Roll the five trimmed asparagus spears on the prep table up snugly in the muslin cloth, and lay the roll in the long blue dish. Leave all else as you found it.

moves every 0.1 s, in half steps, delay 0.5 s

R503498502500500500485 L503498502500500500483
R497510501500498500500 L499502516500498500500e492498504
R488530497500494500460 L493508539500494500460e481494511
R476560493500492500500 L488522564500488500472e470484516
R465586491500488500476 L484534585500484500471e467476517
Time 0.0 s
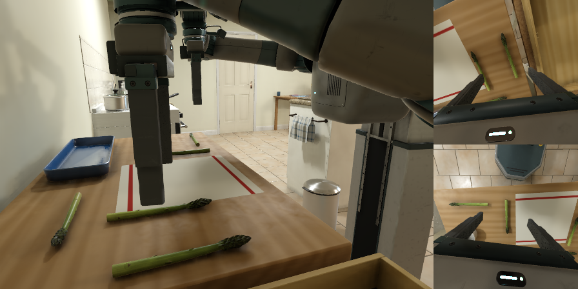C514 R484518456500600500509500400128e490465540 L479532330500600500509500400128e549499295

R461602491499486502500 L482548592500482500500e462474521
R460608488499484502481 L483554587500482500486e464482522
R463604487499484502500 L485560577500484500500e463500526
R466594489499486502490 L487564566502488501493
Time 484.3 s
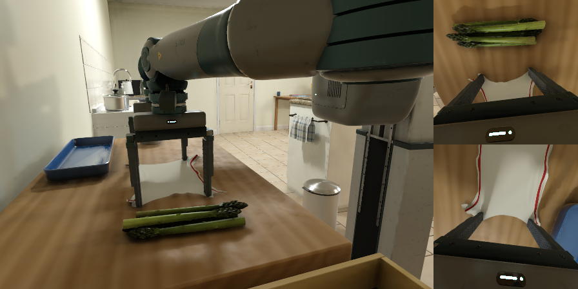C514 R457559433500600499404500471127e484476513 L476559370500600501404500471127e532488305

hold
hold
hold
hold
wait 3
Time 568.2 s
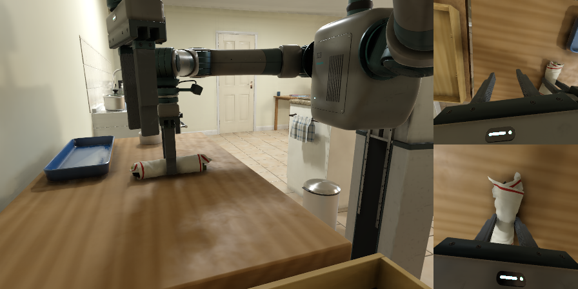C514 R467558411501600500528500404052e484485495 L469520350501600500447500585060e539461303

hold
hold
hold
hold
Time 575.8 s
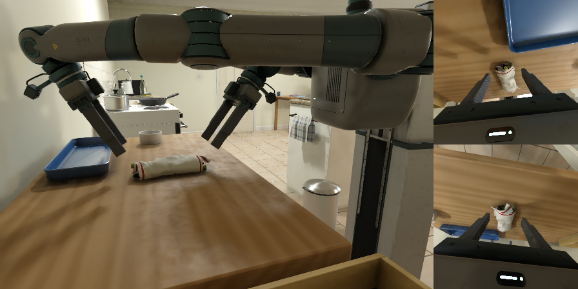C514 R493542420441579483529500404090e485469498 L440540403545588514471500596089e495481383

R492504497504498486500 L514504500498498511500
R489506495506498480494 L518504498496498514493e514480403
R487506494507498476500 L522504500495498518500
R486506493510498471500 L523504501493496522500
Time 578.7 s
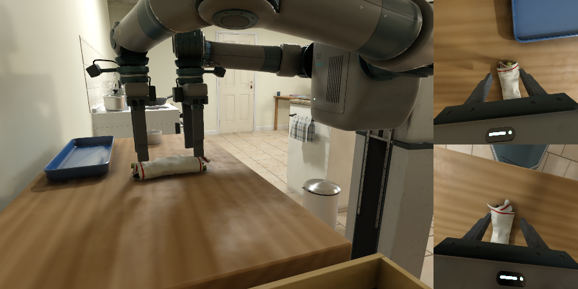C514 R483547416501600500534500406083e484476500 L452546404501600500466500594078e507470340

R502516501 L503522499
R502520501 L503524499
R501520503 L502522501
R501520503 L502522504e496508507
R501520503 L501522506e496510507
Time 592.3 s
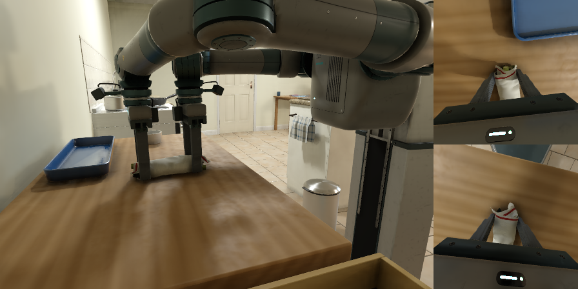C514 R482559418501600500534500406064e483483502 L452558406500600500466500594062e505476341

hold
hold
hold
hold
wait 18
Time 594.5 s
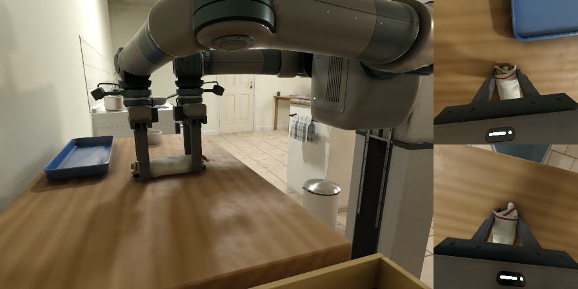C514 R482559418500600500534500406061e483483503 L452558406500600500466500594059e505476341

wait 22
R502498501500500500497 L502498501500500500497
R502498501500500500497
hold
R502498501500500500497
hold
hold
R502498501500500500497 L502498501500500500497
L502498501500500500508
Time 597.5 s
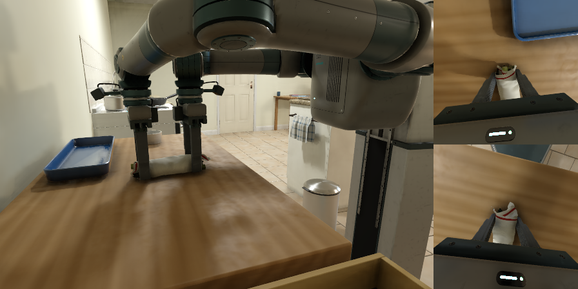C514 R482559418500600500534500406058e483483503 L452558405500600500466500594056e505476341

hold
hold
hold
hold
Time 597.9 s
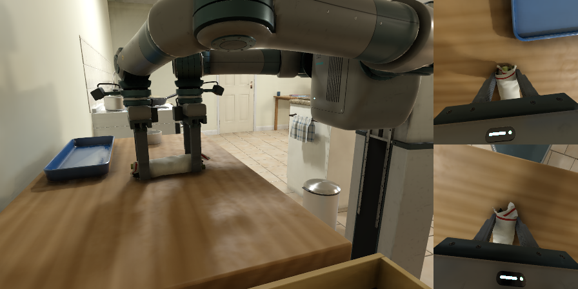C514 R482559418501600500534500406052e483483503 L452558405500600500466500594055e505476341

R503498502500500500505
hold
R502498501500500500497
R502498501
hold
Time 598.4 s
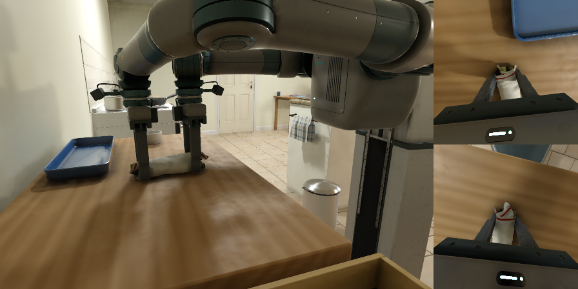C514 R482559418501600500534500406053e483483502 L451558405500600500466500594055e505476341

hold
hold
hold
R502498501500500500493 L503498502500500500495
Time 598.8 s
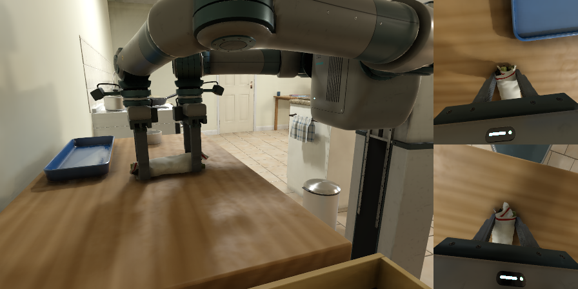C514 R482559418501600500534500406055e483483503 L452558405500600500466500594055e505476341

hold
hold
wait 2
L503496499
hold
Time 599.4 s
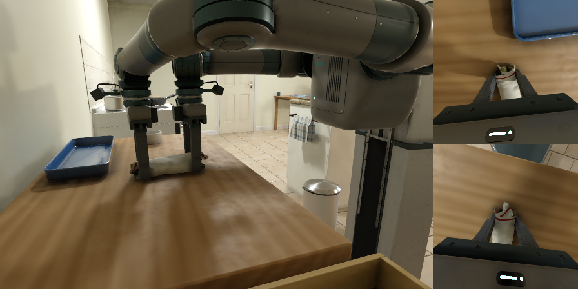C514 R482559418501600500534500406050e483483502 L451558406500600500466500594053e505476341

hold
hold
hold
hold
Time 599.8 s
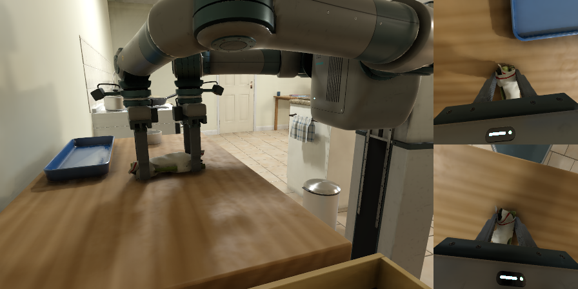C514 R482559418501600500535500406050e483483502 L452558406500600500466500594052e505477341

hold
hold
hold
hold
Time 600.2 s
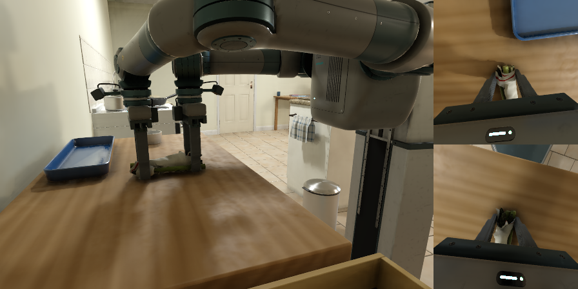C514 R482558418501600500535500406050e483483502 L452558406501600501466500594052e505476341

hold
hold
hold
hold
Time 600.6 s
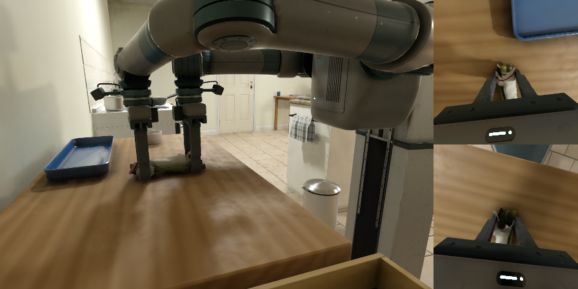C514 R482558418501600500535500406050e483483502 L452558405501600500466500594052e505476341

hold
hold
hold
hold
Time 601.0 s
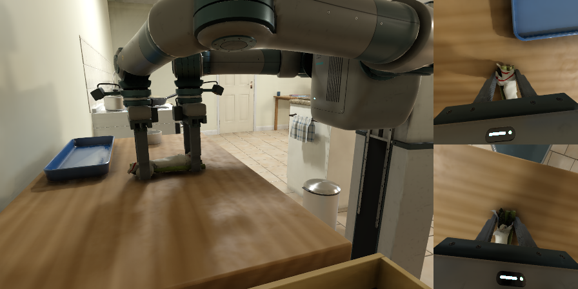C514 R482559418501600500535500406050e483483502 L452558405501600500466500594052e505477341

hold
hold
hold
L502498501
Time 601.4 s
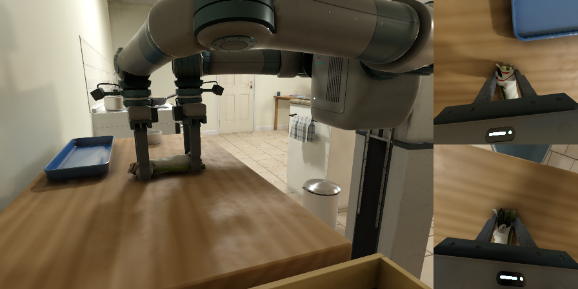C514 R482559418501600500535500406049e483483502 L452558405501600500466500594052e505476341

hold
hold
hold
hold
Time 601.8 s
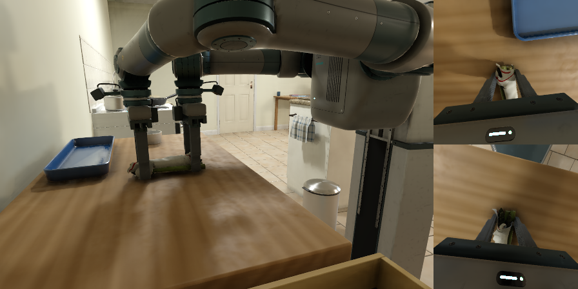C514 R482559418501600500535500406049e483483502 L452558405501600500466500594052e505476341

hold
hold
hold
hold
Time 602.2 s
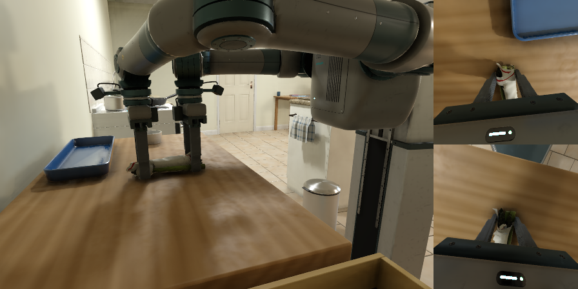C514 R482559418501600500535500406049e483483502 L452558406500600500466500594053e505476341

hold
hold
hold
hold
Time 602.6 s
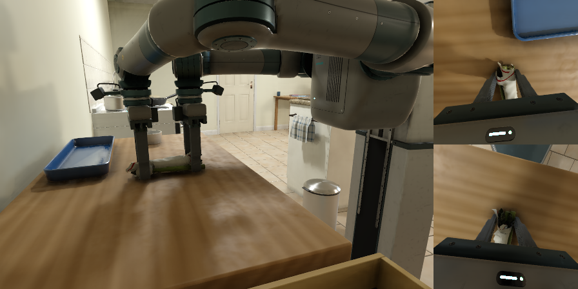C514 R482559418501600500535500406050e483483502 L452558406500600501465499594053e505477340

hold
hold
hold
hold
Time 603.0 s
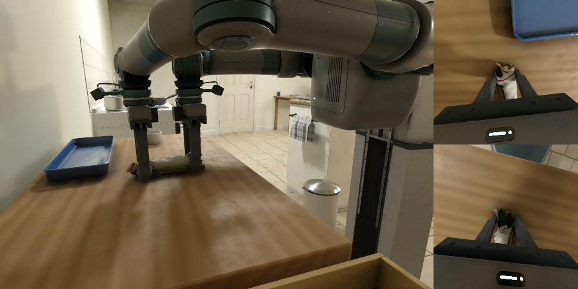C514 R482559418501600500535500406049e483483502 L452558406500600501465499594053e505476341

hold
hold
hold
hold
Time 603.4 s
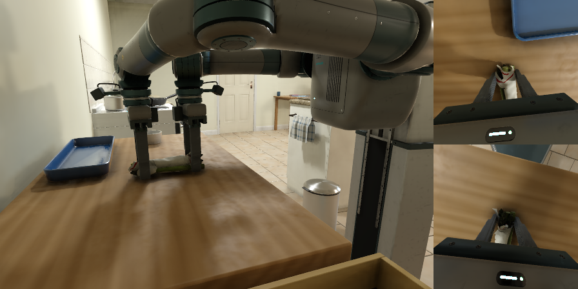C514 R482559418501600500535500406049e483483502 L452558406501600500465500594053e505476341

hold
hold
hold
hold
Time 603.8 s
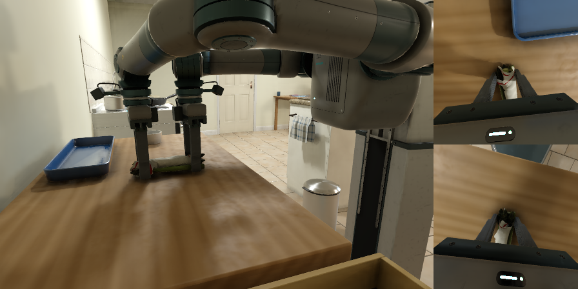C514 R482559418501600500535500406049e483483503 L452558406500600501465500594052e505476341

hold
hold
hold
hold
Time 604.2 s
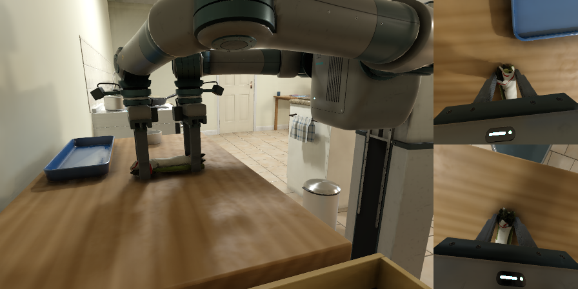C514 R482559418501600500535500406049e483483502 L452558406500600501465499594052e505476341

hold
hold
hold
hold
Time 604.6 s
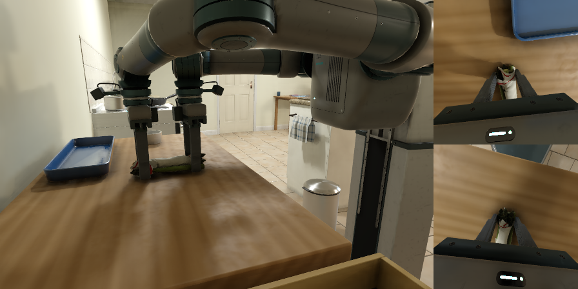C514 R482559418501600500535500406049e483483502 L452558406500600501465499594052e505476341

hold
hold
hold
hold
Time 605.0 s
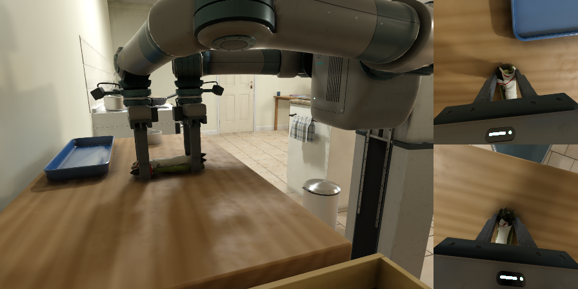C514 R482559418501600500535500406049e483483502 L452558406500600501465499594052e505476341

hold
hold
hold
hold
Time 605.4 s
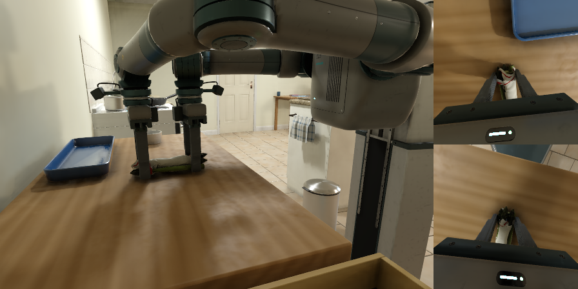C514 R482559418501600500535500406049e483483502 L452558406500600501465499594052e505476341

hold
hold
hold
hold
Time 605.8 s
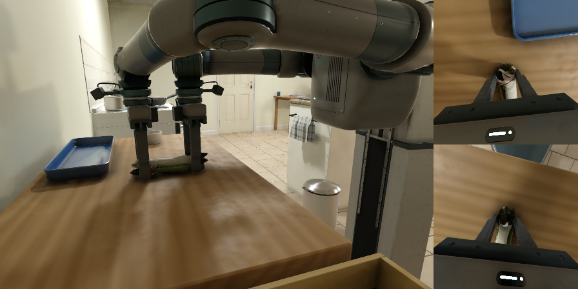C514 R482559418501600500535500406049e483483502 L452558406500600501466499594052e505476341

hold
hold
hold
hold
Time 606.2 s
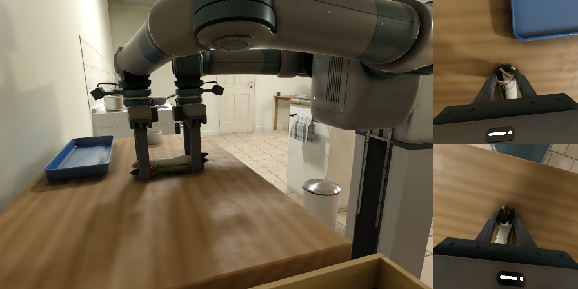C514 R482559418501600500535500406049e483483502 L452558406500600501465499594052e505476341

hold
hold
hold
hold
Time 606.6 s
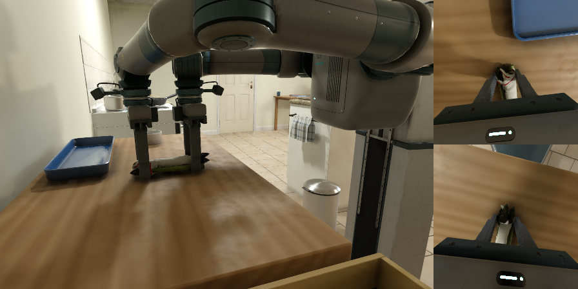C514 R482559418501600500535500406049e483483502 L452558406500600501465499594052e505476341

hold
hold
hold
hold
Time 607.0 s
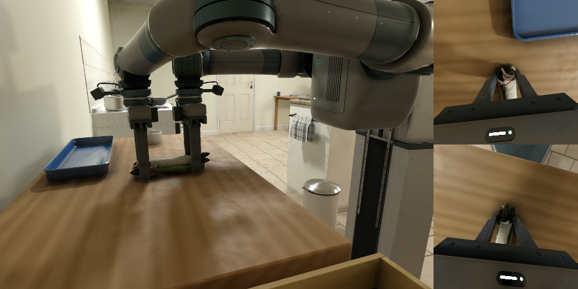C514 R482559418501600500535500406049e483483502 L452558406500600501466500594052e505476341

R502498501500502500505 L503500499500500500504
hold
hold
hold
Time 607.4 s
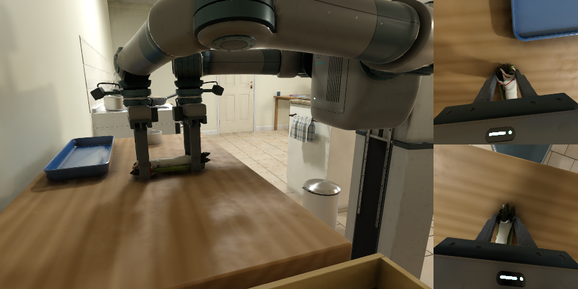C514 R482559418501600500535500406049e483483502 L452558406500600501466500594052e505476341

hold
hold
hold
hold
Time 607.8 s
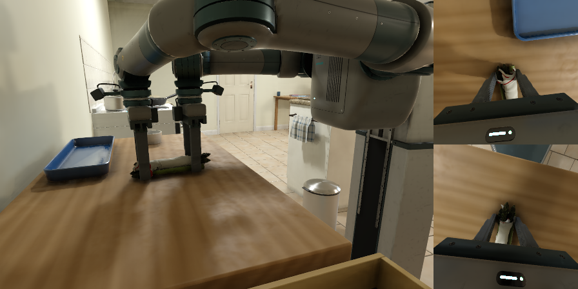C514 R482559418501600500534500406054e483483502 L452559405501600501465500594056e505477340

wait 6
R503498502500500500506 L502498501499500502506
L503496502
R503496502
hold
L502496501
hold
